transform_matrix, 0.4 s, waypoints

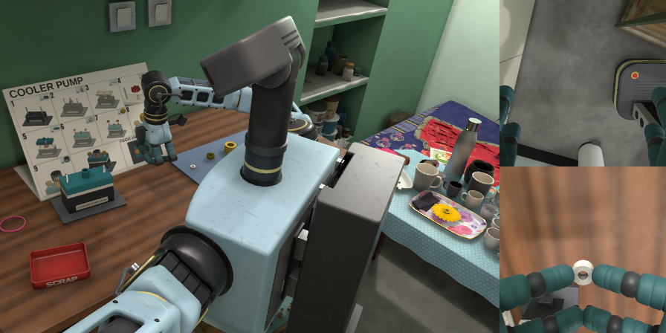R 458 -276 116, 2 0 -100, -92 40 -2, 11, tips 18 -13 109, 19 14 109, -19 6 108, -19 -6 108. L 337 471 221, 0 0 -100, 0 -100 0, 112, tips 19 66 131, 19 -66 131, -19 -66 131, -19 66 131. Base. Camera -160 576 811, 32 -78 -55, -89 -44 11
right matrix: -0.399 -0.917 0.017 0.458 -0.917 0.399 -0.003 -0.276 -0.004 -0.017 -1.000 0.116; gripper: 0.011; thumb: 0.018 -0.013 0.109; index: 0.019 0.014 0.109; middle: -0.019 0.006 0.108; ring: -0.019 -0.006 0.108
left matrix: 1.000 -0.001 -0.001 0.337 -0.001 -1.000 -0.004 0.471 -0.001 0.004 -1.000 0.221; gripper: 0.112; thumb: 0.019 0.066 0.131; index: 0.019 -0.066 0.131; middle: -0.019 -0.066 0.131; ring: -0.019 0.066 0.131
base: 0.000 0.000 0.000

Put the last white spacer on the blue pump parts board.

right matrix: -0.400 -0.917 0.003 0.372 -0.917 0.400 -0.003 -0.406 0.002 -0.004 -1.000 0.064; gripper: 0.000; thumb: 0.018 -0.012 0.107; index: 0.019 0.011 0.106; middle: -0.019 0.004 0.107; ring: -0.019 -0.004 0.107
left matrix: 1.000 -0.001 -0.002 0.337 -0.001 -1.000 -0.003 0.471 -0.002 0.003 -1.000 0.221
